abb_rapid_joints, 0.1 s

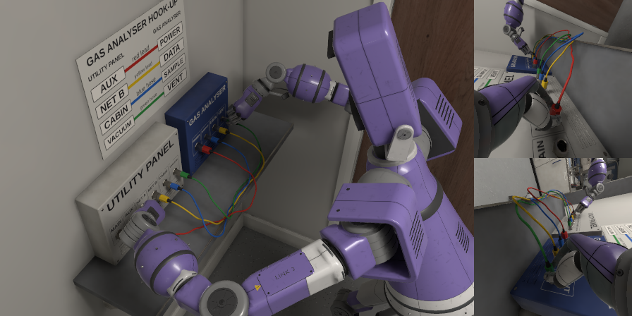R joints 68 50 -33 78 95 -62 -105, 622 -285 106, 67 3 -75, -7 100 -2, 4, tips 19 34 124, 15 62 125, 7 45 63, -10 44 56. L joints 88 54 -69 80 110 -45 -102, 630 226 105, 65 -5 -75, 9 100 1, 8, tips 18 -33 124, 16 -66 126, 6 -46 62, -10 -44 55. Torso joints 448. Base. Camera 23 821 1108, 34 -65 -68, -89 -46 0
T_ROB_R: MoveAbsJ [68.0,49.8,-32.6,77.6,95.0,-61.8,-104.8], vmax, fine, tool0;
T_ROB_R: g_MoveTo 4.3;
T_ROB_R: Set_thumb [19.5,34.4,123.9];
T_ROB_R: Set_index [15.3,61.8,125.3];
T_ROB_R: Set_middle [6.8,45.4,63.0];
T_ROB_R: Set_ring [-10.1,43.5,55.7];
T_ROB_L: MoveAbsJ [88.3,54.0,-68.7,80.2,110.0,-44.6,-101.6], vmax, fine, tool0;
T_ROB_L: g_MoveTo 7.9;
T_ROB_L: Set_thumb [18.0,-33.0,123.9];
T_ROB_L: Set_index [15.6,-66.1,125.8];
T_ROB_L: Set_middle [6.2,-45.6,62.2];
T_ROB_L: Set_ring [-9.9,-43.6,55.4];
Set_torso [448.0];
Set_base [0.0,0.0,0.0];

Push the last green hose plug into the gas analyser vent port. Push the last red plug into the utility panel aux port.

T_ROB_R: MoveAbsJ [67.7,50.4,-32.3,78.8,95.1,-61.6,-103.9], vmax, fine, tool0;
T_ROB_R: g_MoveTo 5.5;
T_ROB_R: Set_thumb [19.4,33.6,123.9];
T_ROB_R: Set_index [15.4,63.8,125.2];
T_ROB_R: Set_middle [6.8,45.6,63.1];
T_ROB_R: Set_ring [-10.1,43.6,55.6];
T_ROB_L: MoveAbsJ [88.4,54.8,-68.7,81.4,109.8,-44.5,-100.7], vmax, fine, tool0;
T_ROB_L: g_MoveTo 8.7;
T_ROB_L: Set_thumb [17.6,-33.0,123.6];
T_ROB_L: Set_index [15.6,-66.2,125.6];
T_ROB_L: Set_ring [-9.9,-43.7,55.3];
Set_base [0.2,0.0,0.0];
